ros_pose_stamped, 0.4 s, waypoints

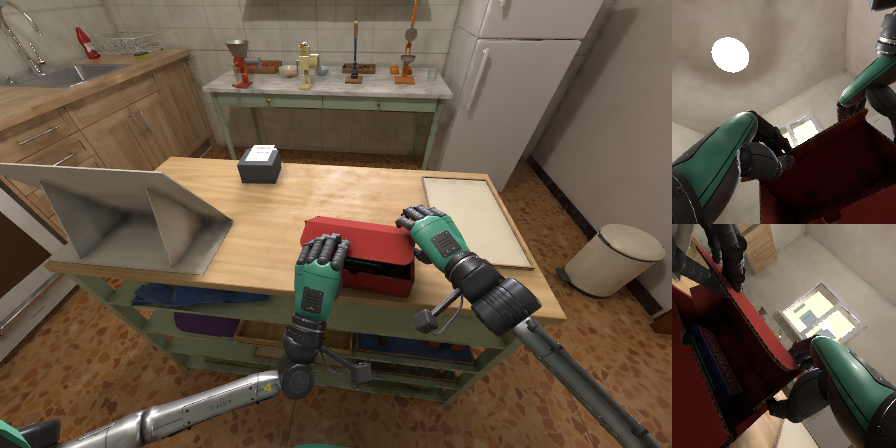R 508 -100 947, 70 15 -70, 56 50 66, 50, tips 15 14 124, 21 79 126, 4 79 125, -13 80 122, -27 82 109. L 444 35 973, 97 -21 -10, -10 1 -100, 0, tips 15 -42 124, 21 -54 125, 4 -55 126, -13 -55 123, -27 -56 109. Base. Head 6 39. Camera 123 9 1340, 72 8 -69, 11 -99 -1
right_pose: {position: {x: 0.5077, y: -0.1002, z: 0.9469}, orientation: {x: 0.434, y: 0.813, z: 0.251, w: 0.295}}
right_gripper: {position: 0.0499}
right_thumb: {thumb_x: 0.0150, thumb_y: 0.0141, thumb_z: 0.1244}
right_index: {index_x: 0.0208, index_y: 0.0789, index_z: 0.1257}
right_middle: {middle_x: 0.0037, middle_y: 0.0791, middle_z: 0.1253}
right_ring: {ring_x: -0.0126, ring_y: 0.0800, ring_z: 0.1216}
right_little: {little_x: -0.0272, little_y: 0.0823, little_z: 0.1088}
left_pose: {position: {x: 0.4443, y: 0.0348, z: 0.9727}, orientation: {x: -0.466, y: 0.575, z: -0.525, w: 0.420}}
left_gripper: {position: 0.0000}
left_thumb: {thumb_x: 0.0153, thumb_y: -0.0415, thumb_z: 0.1245}
left_index: {index_x: 0.0208, index_y: -0.0542, index_z: 0.1254}
left_middle: {middle_x: 0.0036, middle_y: -0.0550, middle_z: 0.1257}
left_ring: {ring_x: -0.0129, ring_y: -0.0547, ring_z: 0.1229}
left_little: {little_x: -0.0274, little_y: -0.0557, little_z: 0.1085}
base: {forward: 0.0000, left: 0.0000, turn_left: 0.000}
head: {pan: 0.107, tilt: 0.673}

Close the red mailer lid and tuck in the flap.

right_pose: {position: {x: 0.5081, y: -0.1000, z: 0.9463}, orientation: {x: 0.434, y: 0.813, z: 0.251, w: 0.295}}
right_gripper: {position: 0.0497}
right_thumb: {thumb_x: 0.0173, thumb_y: 0.0150, thumb_z: 0.1246}
right_middle: {middle_x: 0.0037, middle_y: 0.0784, middle_z: 0.1256}
left_pose: {position: {x: 0.4441, y: 0.0348, z: 0.9732}, orientation: {x: -0.464, y: 0.575, z: -0.525, w: 0.423}}
left_thumb: {thumb_x: 0.0189, thumb_y: -0.0679, thumb_z: 0.1114}
left_index: {index_x: 0.0201, index_y: -0.0431, index_z: 0.1211}
left_middle: {middle_x: 0.0044, middle_y: -0.0467, middle_z: 0.1221}
left_ring: {ring_x: -0.0119, ring_y: -0.0484, ring_z: 0.1203}
left_little: {little_x: -0.0275, little_y: -0.0555, little_z: 0.1085}
base: {forward: -0.0001, left: 0.0000, turn_left: 0.000}
head: {pan: 0.105, tilt: 0.674}
